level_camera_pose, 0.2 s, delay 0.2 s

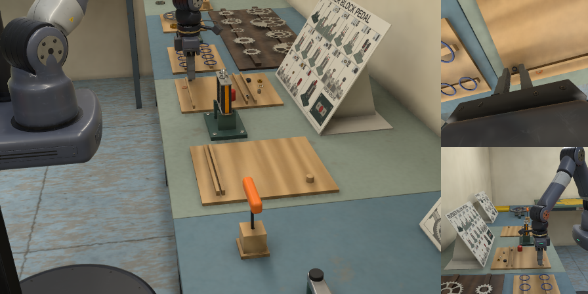R -99 575 1542, 0 100 0, 15 0 -99, 22. Base. Camera 1456, -1 47 88, 100 2 0
R475644635500600500515500401022 B500500500

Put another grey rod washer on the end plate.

R475646635
